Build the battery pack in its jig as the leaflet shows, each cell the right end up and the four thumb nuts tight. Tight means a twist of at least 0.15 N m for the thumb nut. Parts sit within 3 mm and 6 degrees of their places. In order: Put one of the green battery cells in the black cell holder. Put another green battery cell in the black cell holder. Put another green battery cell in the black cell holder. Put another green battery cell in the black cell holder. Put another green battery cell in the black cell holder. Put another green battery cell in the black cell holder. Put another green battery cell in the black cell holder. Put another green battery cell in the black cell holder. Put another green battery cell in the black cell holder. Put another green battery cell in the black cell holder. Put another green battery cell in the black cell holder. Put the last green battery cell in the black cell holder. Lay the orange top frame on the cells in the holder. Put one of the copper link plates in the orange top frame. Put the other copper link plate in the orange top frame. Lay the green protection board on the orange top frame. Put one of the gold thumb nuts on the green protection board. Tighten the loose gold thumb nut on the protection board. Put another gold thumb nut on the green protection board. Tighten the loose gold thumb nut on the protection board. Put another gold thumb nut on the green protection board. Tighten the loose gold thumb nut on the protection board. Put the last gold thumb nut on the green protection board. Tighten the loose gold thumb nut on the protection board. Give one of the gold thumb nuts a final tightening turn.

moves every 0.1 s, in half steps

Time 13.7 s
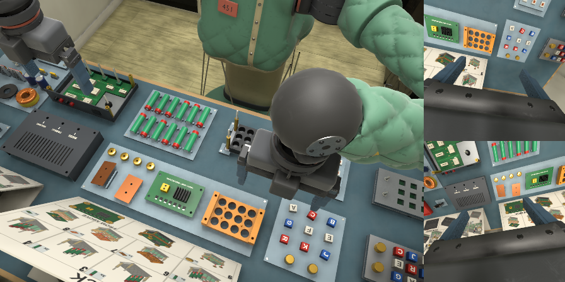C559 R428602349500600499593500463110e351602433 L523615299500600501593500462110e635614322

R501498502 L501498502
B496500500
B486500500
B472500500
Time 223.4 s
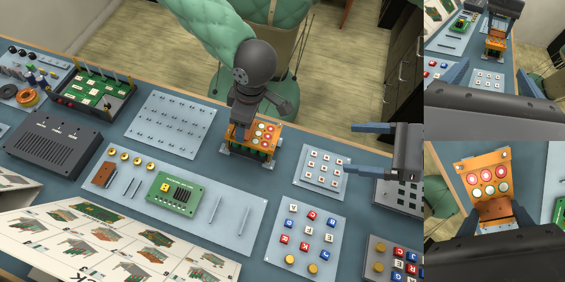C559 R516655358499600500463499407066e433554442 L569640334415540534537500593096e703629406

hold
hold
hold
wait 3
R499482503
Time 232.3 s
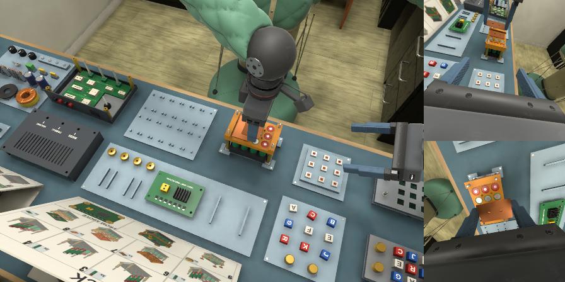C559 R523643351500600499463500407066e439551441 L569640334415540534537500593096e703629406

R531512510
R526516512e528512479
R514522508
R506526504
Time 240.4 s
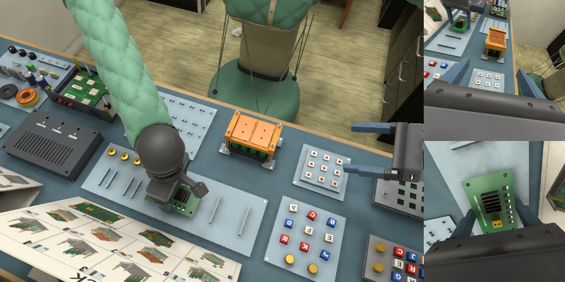C559 R473670321499600499462499407079e426579434 L569640334415540534537500593096e704629406

R499498503500500500490
R501498502500500500490
hold
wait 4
R499486503
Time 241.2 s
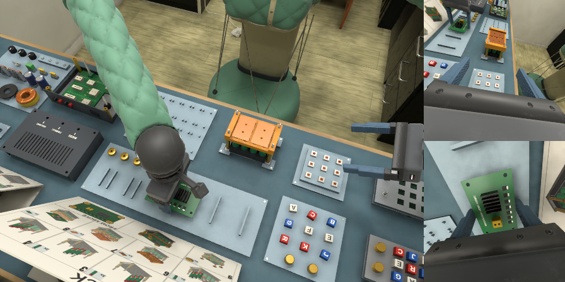C559 R473670321500600500462500407080e426579434 L569640334415540534537500593096e704629406

R499474503
R499462503
R502454506
R508446510e516484496
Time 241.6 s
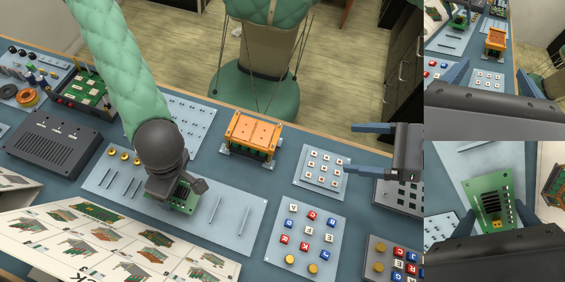C559 R474664321500600500462500407080e426576435 L569640334415540534537500593096e704629406

R514442516
R523440521
R531438525
R534444528
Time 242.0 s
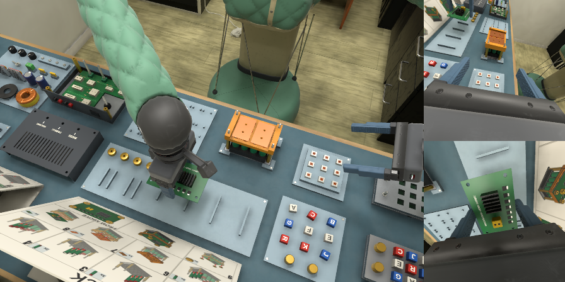C559 R478653325499600500462499407080e426568438 L569640334415540534537500593096e704629406

R539454530
R546466536
R555478544e520482497
R568486549
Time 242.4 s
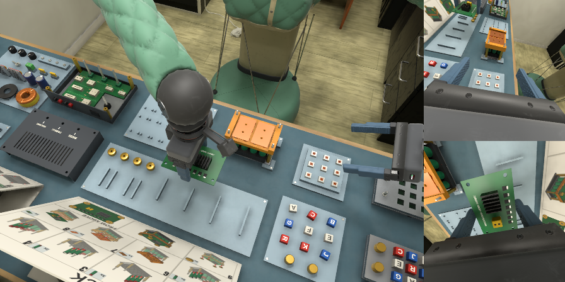C559 R488646332499600500462499407080e428562441 L569640334415540534537500593096e704629406

R575488551
R576490555
R574490556e528484494
R574490556
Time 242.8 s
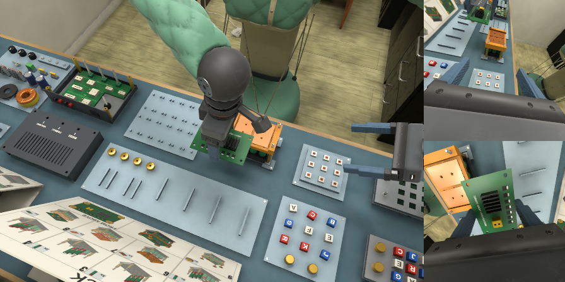C559 R504644343499600499462499407080e431555442 L569640334415540534537500593096e704629406

R573490552
R564492546
R553494538
R536502529e523502487
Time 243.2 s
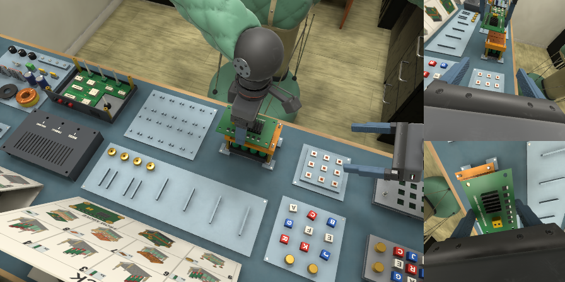C559 R517643352499600500462499407080e436551443 L569640334415540534537500593096e703629406

R525508522
R517514517
R511514511
R505516507
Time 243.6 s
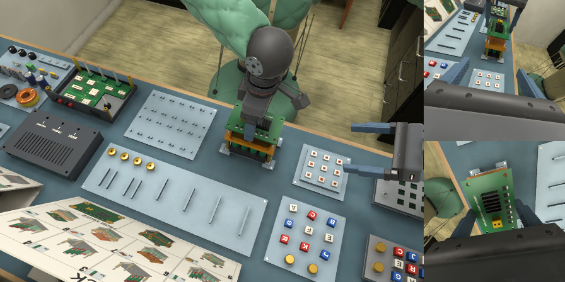C559 R522647355499600500462500407080e438551442 L569640334415540534537500593096e703629406

R501514504
R499512503
R497508503
R497504503
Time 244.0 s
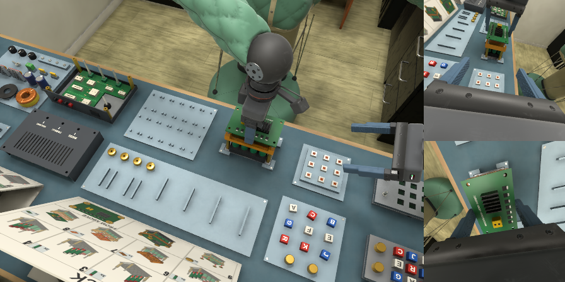C559 R522650355499600500462500407080e438552441 L569640334415540534537500593096e703629406

hold
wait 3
R500498504
R500500504
R499502503
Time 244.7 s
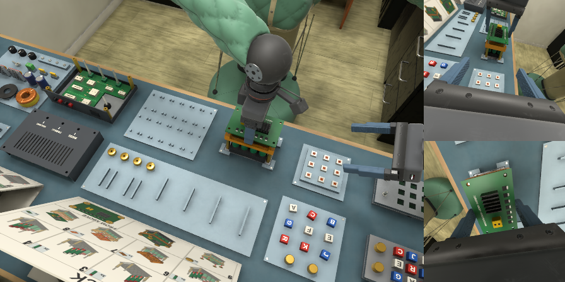C559 R522650356499600500462500407080e437552441 L569640334415540534537500593096e703629406

R499502503
R501502502
hold
R501498502
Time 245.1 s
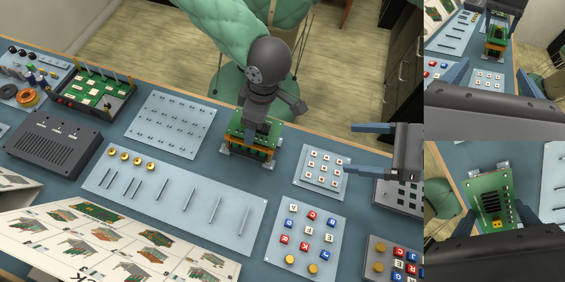C559 R522652355499600500462500407080e438553440 L569640334415540534537500593096e703629406

R499498503
hold
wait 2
R499498503
R499500503
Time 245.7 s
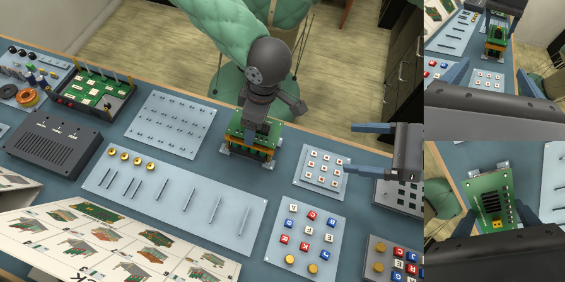C559 R522652355500600500462500407080e438553440 L569640334415540534537500593096e703629406

R499502503
R499504503
R499504503
R499504503
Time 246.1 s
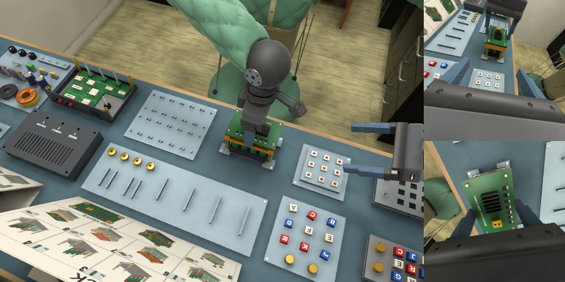C559 R522653355500600500462500407080e437554440 L569640334415540534537500593096e703629406

R499502503
R499502503
hold
hold
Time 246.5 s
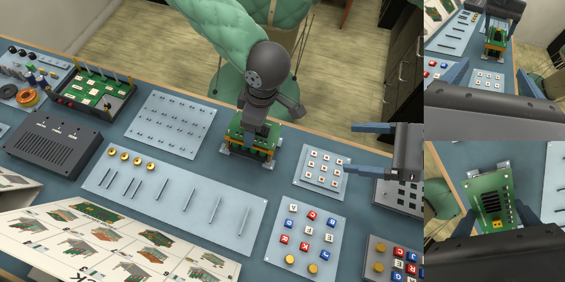C559 R522654355500600500462500407080e437554440 L569640334415540534537500593096e703629406

R499498503498500501514
R499498503498500501510
hold
hold
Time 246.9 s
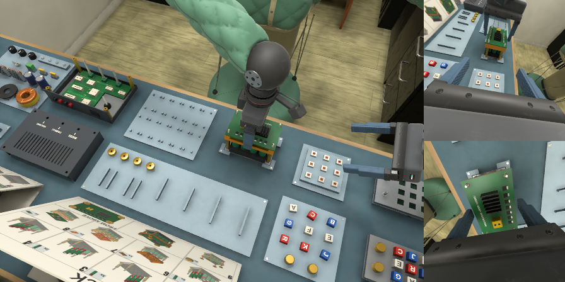C559 R522654355499600499462499407090e438554440 L569640334415540534537500593096e703629406

hold
hold
R499482503e510504492
R499468503
R499456503
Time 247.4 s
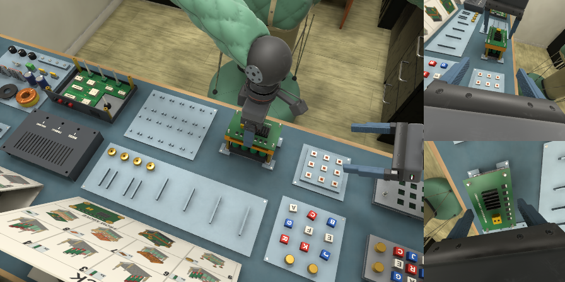C559 R522651355499600499462499407090e438552441 L569640334415540534537500593096e703629406

R499456503500498500500
R487464499500490500500
R470474494500482500500
R456482491500476500500e478520498
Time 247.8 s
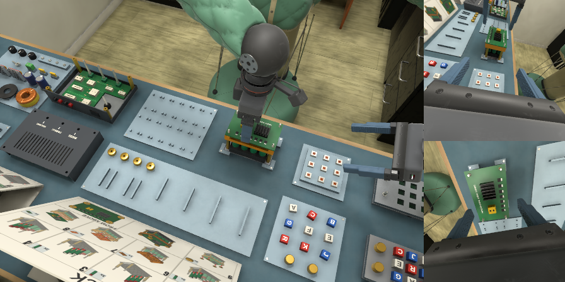C559 R518644354499600499471499404090e435551443 L569640334415540534537500593096e703629406

R447488490500474500460
R435496486500472500460
R425506483500470500460
R414510481500468500460e460544500
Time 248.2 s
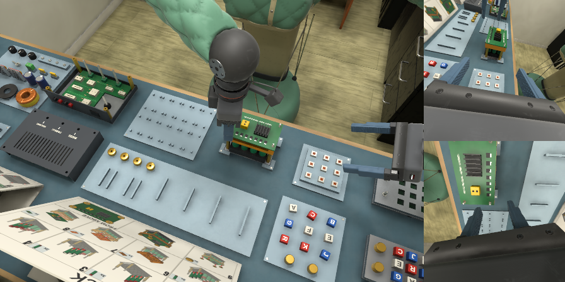C559 R504644350500600499492499400048e426556445 L569640334415540534537500593096e703629406

R408514481500466500477
R402514483500466500500
R400516484500466500500e457544505
R402520483500466500500
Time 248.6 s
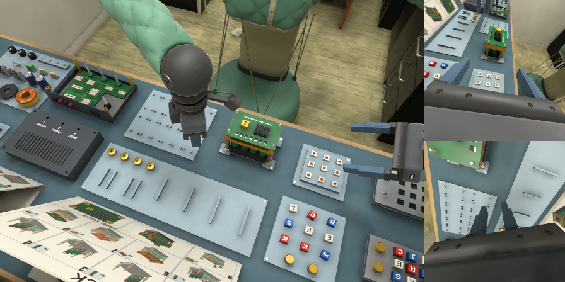C559 R484648346500600500516500401029e415563449 L569640334415540534537500593096e704629406

R406522484498468501500
R411524484498468501500
R417526484500468500500
R430526485500470500500e485540493
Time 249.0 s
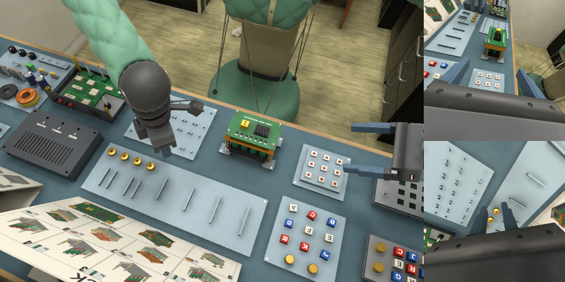C559 R466654342501600499539499408029e407571451 L569640334415540534537500593096e704629406

R440528488501472502500
R461526493499480503500
R476532498498488501500
R485536501500492500500
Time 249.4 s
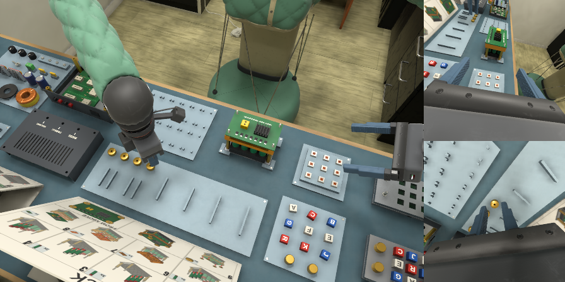C559 R459661340500600499551499414029e404576452 L569640334415540534537500593096e704629406

R487538500500492500500
R491534499500492500500
R492526501500494500500
R496512501
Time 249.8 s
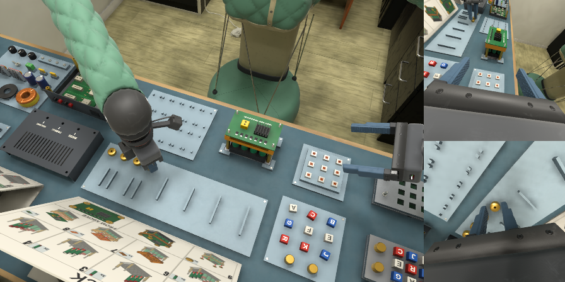C559 R457668339500600500555500416029e402581451 L569640334415540534537500593096e704629406

hold
hold
hold
R499500503
R498504501
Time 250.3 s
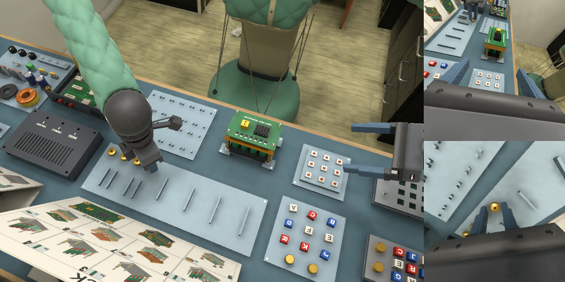C559 R457668339500600500555500416029e402581451 L569640334415540534537500593096e704629406

R498506501
R498506501
R498506501
R498504501
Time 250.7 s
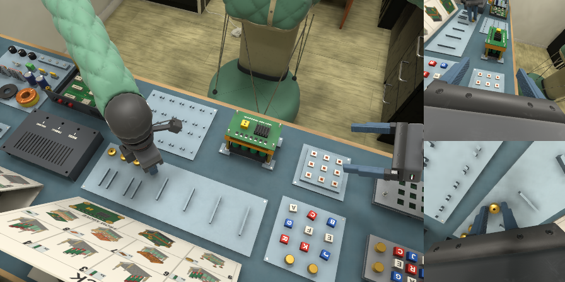C559 R457670339500600500555500416029e402582450 L569640334415540534537500593096e704629406

R499502503
hold
hold
hold
R499496503498500501486
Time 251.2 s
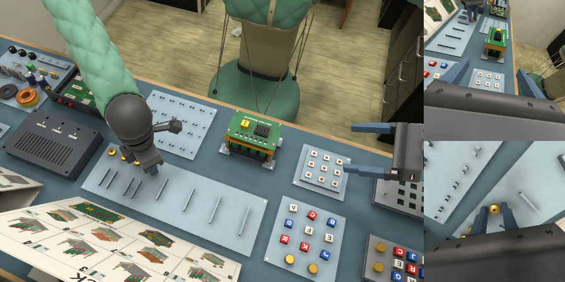C559 R457671339500600499555500416029e402583450 L569640334415540534537500593096e704629406

hold
hold
hold
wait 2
R499486503499490498500
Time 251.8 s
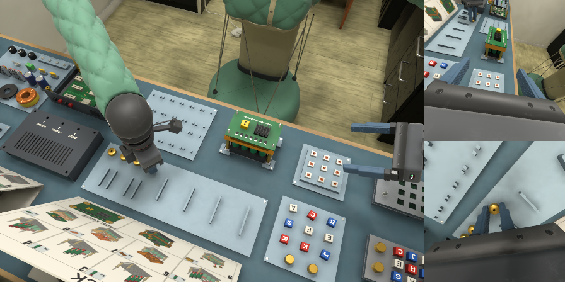C559 R457670339500600499555499417021e402583450 L569640334415540534537500593096e704629406

R499474503499480498500e509502490
R499464503500474500500
R501458502500472500500
R510452503500470500500
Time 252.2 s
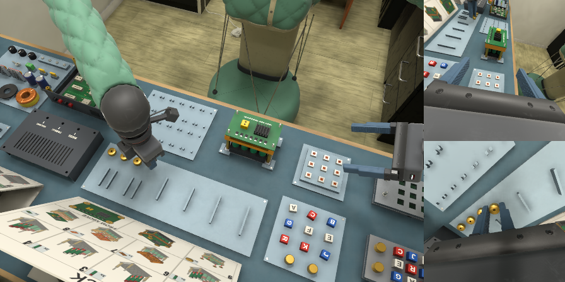C559 R457663339501600499570499429021e402580451 L569640334415540534537500593096e704629406

R520446508500468500500
R532442512500466500500
R539440513500466500500
R544448514500468500500e522486485
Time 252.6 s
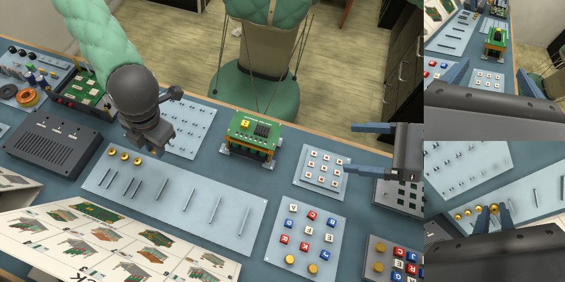C559 R464652341501600499585499448021e403577452 L569640334415540534537500593096e704629406

R548454514500466500500
R554464518500466500500
R561474520500464500500
R566482522500464500500
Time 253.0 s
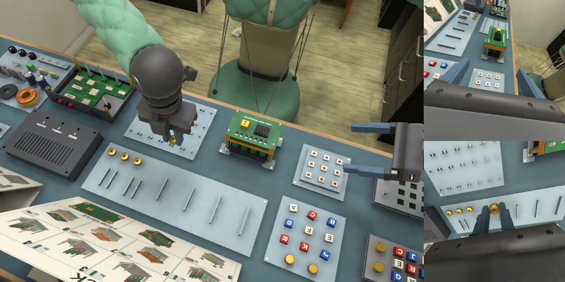C559 R476646344500600499596499471021e406573451 L569640334415540534537500593096e704629406

R570484523500464500500
R575484523500464500500e532500471
R576486525500464500500
R571488525500466500500
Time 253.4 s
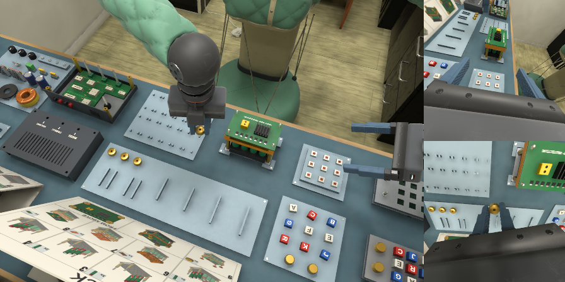C559 R492643349500600499600500496021e411572447 L569640334415540534537500593096e704629406

R564490523500466500500
R556490519499464498500e529508474
R547492517499466498500
R537498514500466500500
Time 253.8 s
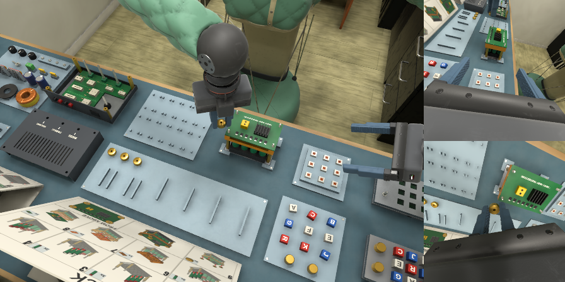C559 R503642352501600499598499521021e415571445 L569640334415540534537500593096e703629406

R525506510500468500500
R515514507500470500500
R510516505500474500500
R505518502500484500500
